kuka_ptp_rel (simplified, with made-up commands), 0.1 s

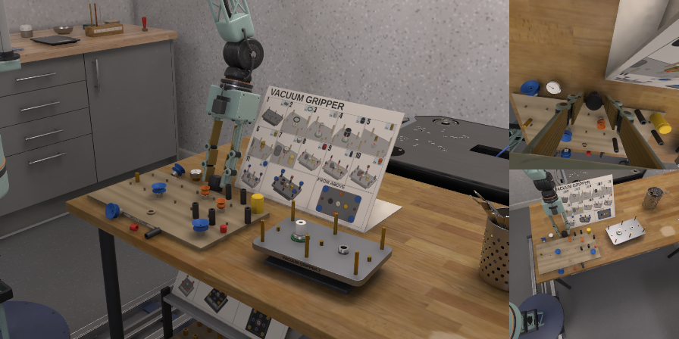R joints -53 62 101 -20 34 -18, 494 513 44, 0 -32 -95, 100 0 0, 55. Torso joints 252. Base. Camera 1532 -524 650, -61 70 -37, 75 66 0

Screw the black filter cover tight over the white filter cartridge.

PTP_REL {A1 0.00, A2 0.02, A3 -0.04, A4 0.03, A5 0.06, A6 -0.02}
GRIP(27.8)
